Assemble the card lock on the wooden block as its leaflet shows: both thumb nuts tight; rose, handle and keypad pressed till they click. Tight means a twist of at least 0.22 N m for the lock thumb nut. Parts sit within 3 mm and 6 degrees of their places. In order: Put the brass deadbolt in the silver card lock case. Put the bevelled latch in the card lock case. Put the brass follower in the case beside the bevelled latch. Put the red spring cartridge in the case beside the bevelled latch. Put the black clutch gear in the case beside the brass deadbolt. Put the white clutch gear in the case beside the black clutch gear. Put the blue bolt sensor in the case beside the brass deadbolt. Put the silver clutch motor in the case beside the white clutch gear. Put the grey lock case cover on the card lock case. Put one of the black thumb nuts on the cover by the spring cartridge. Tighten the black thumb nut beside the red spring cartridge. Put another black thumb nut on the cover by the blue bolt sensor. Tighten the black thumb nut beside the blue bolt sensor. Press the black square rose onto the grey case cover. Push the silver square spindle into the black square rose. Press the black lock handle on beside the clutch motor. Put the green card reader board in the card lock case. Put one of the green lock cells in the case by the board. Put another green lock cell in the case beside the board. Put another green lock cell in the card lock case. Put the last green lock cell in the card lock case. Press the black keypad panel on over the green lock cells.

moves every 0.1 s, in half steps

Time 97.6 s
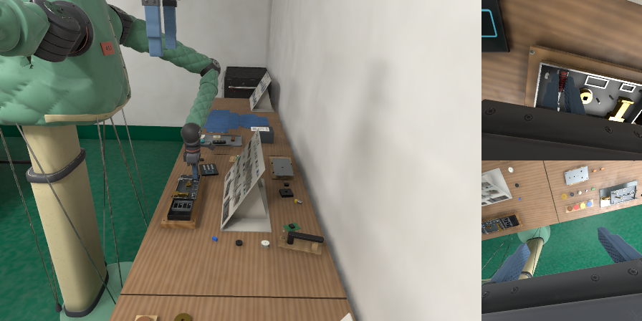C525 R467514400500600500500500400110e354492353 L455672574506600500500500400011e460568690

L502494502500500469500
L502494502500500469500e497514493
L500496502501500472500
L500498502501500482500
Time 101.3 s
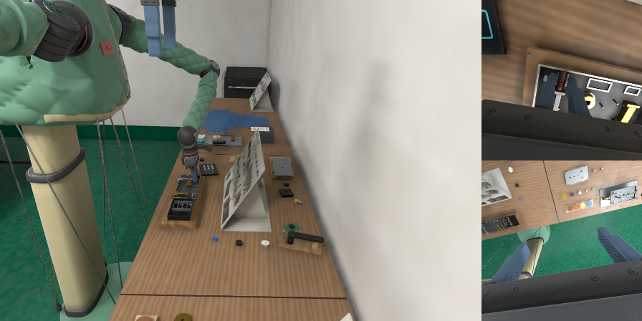C525 R467514400500600500500500400110e354492353 L455675574513599500500500400019e460570689

L519454528
L538446554
L559458585
L497498506502500500500
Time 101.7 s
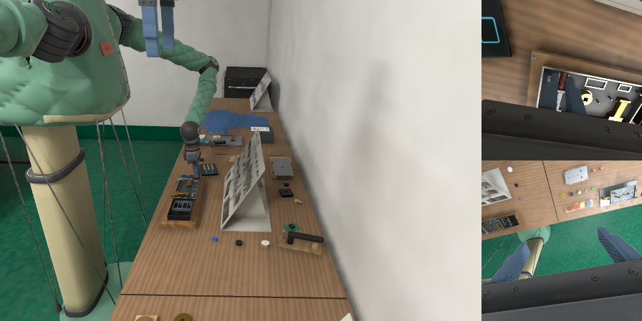C525 R466514399500600500500500400110e354492353 L456670575512599496500496400013e458565694

hold
L496500509504502499500
L498500510
hold
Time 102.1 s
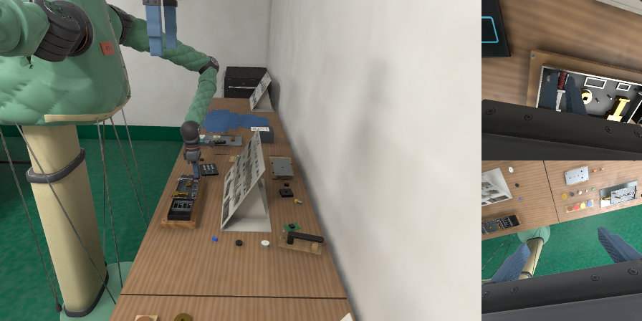C525 R468514401500600500500500400110e355492353 L456670575511599494499494400014e458566694

hold
L498500508
hold
L499500506504498499503
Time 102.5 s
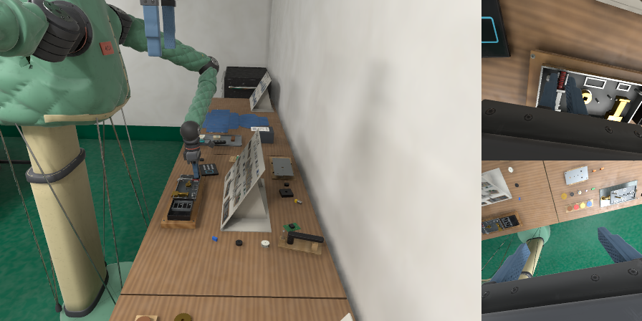C525 R467514400500600500500500400110e354492353 L456670575511599495499495400015e458566693

L499490506502498498503
L499476506502500498503
L497464507
L497462506502500500497
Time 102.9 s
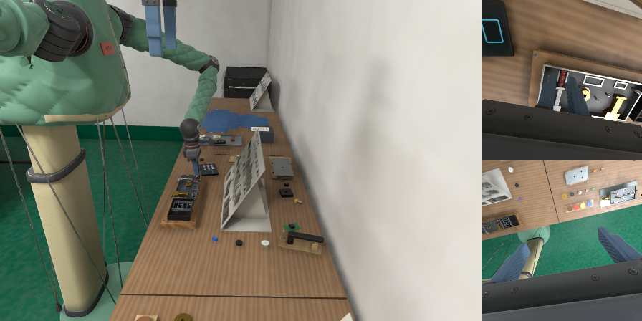C525 R467514400500600500500500400110e354492353 L456666576512599496499496400019e458564694

L511466518502500500500
L528464544
L547472572502502502506
L562480589501502504515e471432557
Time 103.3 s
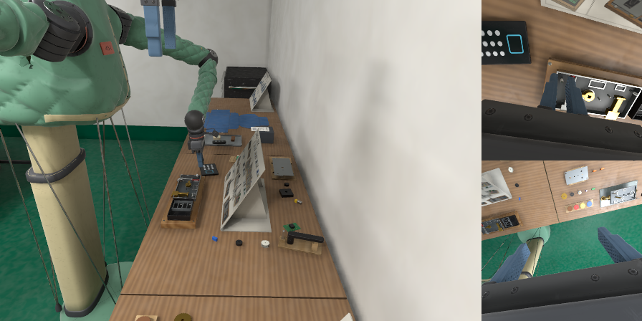C525 R467514400500600500500500400110e354492353 L462659584511599497499497400015e455555702

L573486598e469432553
L576492594500500502523
L581496589502500502500
L586496584502502502500
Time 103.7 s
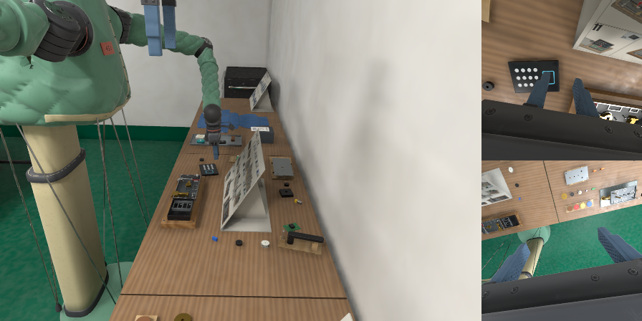C525 R467514400500600500500500400110e354492353 L477658602509600497498497400038e448542713

L593496575502502502500
L599498566
L609500558502500502500e525478486
L610500544502502502500e537486475
